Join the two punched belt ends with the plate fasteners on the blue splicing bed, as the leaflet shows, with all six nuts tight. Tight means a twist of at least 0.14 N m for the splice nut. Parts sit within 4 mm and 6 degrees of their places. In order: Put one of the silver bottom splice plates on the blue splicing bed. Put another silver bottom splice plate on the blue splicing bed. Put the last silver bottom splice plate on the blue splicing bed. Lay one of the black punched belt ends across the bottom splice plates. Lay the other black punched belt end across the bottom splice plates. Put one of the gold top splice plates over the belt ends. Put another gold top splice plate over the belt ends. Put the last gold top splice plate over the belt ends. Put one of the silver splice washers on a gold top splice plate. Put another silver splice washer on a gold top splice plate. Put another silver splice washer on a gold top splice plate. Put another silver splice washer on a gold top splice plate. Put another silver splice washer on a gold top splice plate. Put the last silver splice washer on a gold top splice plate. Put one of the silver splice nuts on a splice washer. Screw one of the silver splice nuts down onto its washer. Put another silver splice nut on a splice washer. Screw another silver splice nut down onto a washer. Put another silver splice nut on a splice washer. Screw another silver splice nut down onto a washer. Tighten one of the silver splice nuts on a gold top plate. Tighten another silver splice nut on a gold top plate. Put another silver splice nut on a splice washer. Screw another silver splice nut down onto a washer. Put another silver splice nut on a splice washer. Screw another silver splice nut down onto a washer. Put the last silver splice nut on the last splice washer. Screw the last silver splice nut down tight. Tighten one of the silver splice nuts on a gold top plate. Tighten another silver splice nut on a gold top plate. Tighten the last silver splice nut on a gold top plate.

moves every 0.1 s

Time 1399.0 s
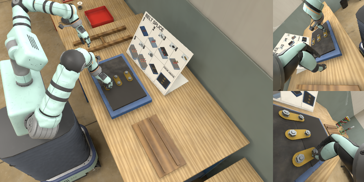C556 R459745420499600500583500444006t513527604i513552605m506538552e440648380 L425722481500600500421501562017t513481604i513440605m505464562e336678511

R500499500500504500500e497502504
hold
hold
hold
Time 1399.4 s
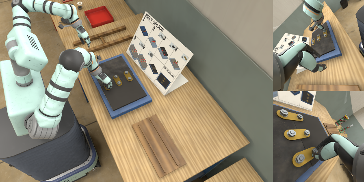C556 R459745420499600499582500442005t513527604i513552605m506537552e439648381 L425722481501600500421501562017t513481604i513440605m505463562e337678511

R501499500
hold
hold
hold
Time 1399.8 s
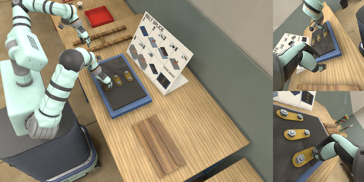C556 R459745420499600499582500442005t513527604i513552605m506538552e439648381 L425722481501600500421501562017t513481604i513440605m505463562e337678511

hold
hold
hold
hold
hold
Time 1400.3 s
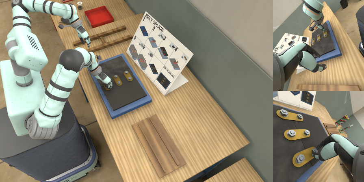C556 R459745420499600499582500442005t513528604i513552605m506537552e439648381 L425722481501600500421501562017t513481604i513440605m505464562e337678511

hold
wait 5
Rt505516494
hold
hold
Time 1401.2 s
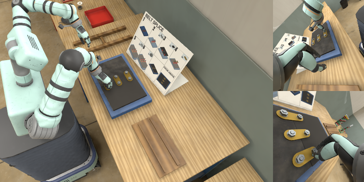C556 R459745420499600499582500442004t513528604i513552605m506538552e439648381 L425722481501600500421501562017t513481604i513440605m505463562e337678511

hold
hold
hold
hold
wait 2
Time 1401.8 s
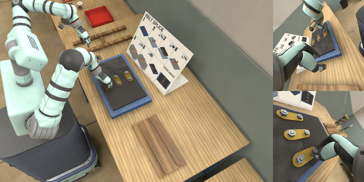C556 R459745420499600499582500442004t513528604i513552605m506538552e439648381 L425722481501600500421501562017t513481604i513440605m505463562e337678511

hold
hold
hold
hold
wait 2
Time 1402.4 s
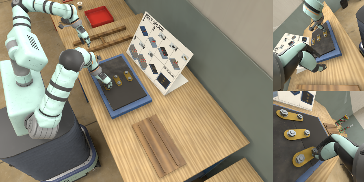C556 R459745420499600499582500442004t513528604i513552605m506537552e439648381 L425722481501600500421501562017t513481604i513440605m505463562e337678511

Rt504514495i502488496
Rt502506498i501495498
Rt500499500i500501500
hold
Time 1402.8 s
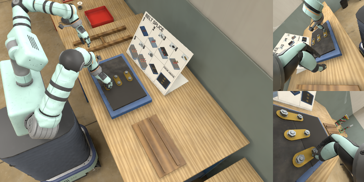C556 R459745420499600499582500442006t513527604i513553605m506538552e439648381 L425722481500600500421501562017t513481604i513440605m505463562e337678511

Rt501499500i500501500
Rt501499500i500502500
Rt501497500i500504500
Rt501493500i500506500m500499504
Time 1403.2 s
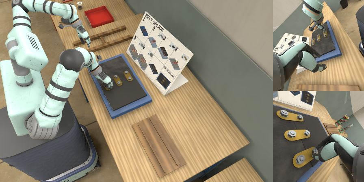C556 R460745420499600500581500442009t512525604i513555605m506538552e439648381 L425722481500600500421501562017t513481604i513440605m505463562e337678511

Rt501492500m500499505
Rt500495500i500502500m500500505
Rt500497500m499500505
Rm499500505
